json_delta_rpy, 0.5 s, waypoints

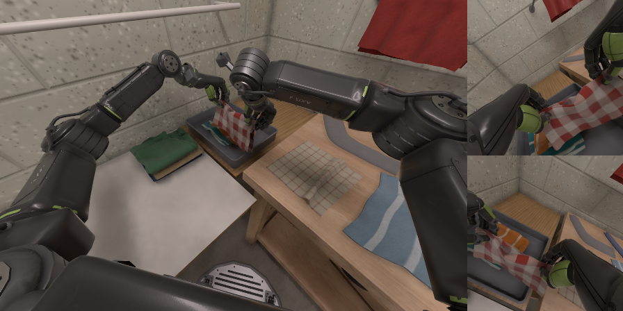R 529 56 192, 5 25 -97, 81 -58 -11, 0, tips 17 47 121, 21 62 125, 4 62 125, -12 56 121, -27 60 110. L 622 172 195, 10 -28 -95, -74 62 -26, 2, tips 17 -43 122, 20 -60 125, 4 -60 126, -12 -61 120, -27 -56 109. Base. Head 12 48. Camera 101 18 509, 65 14 -74, 21 -98 0

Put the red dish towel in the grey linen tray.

{"right": {"position": {"x": 29.6, "y": 115.0, "z": -19.1}, "rotation": {"roll": 1.1, "pitch": -0.3, "yaw": 4.3}, "thumb": {"thumb_x": -0.1, "thumb_y": 11.0, "thumb_z": -5.1}, "index": {"index_x": -0.6, "index_y": -10.1, "index_z": -3.3}, "middle": {"middle_x": 0.5, "middle_y": -3.8, "middle_z": -2.1}, "ring": {"ring_x": 0.1, "ring_y": -0.6, "ring_z": -0.2}, "little": {"little_x": -0.1, "little_y": 0.0, "little_z": 0.0}}, "left": {"position": {"x": 20.7, "y": 121.2, "z": -19.8}, "rotation": {"roll": 0.2, "pitch": -2.0, "yaw": 7.4}, "grip": 0.00, "thumb": {"thumb_x": 1.1, "thumb_y": -13.9, "thumb_z": -6.4}, "index": {"index_x": -0.4, "index_y": 12.1, "index_z": -4.2}, "middle": {"middle_x": 0.1, "middle_y": 7.5, "middle_z": -3.0}, "ring": {"ring_x": 0.0, "ring_y": 0.2, "ring_z": -0.1}, "little": {"little_x": 0.1, "little_y": 0.0, "little_z": 0.0}}, "base": {"forward": 0.1, "left": 0.0, "turn_left": 0.0}}
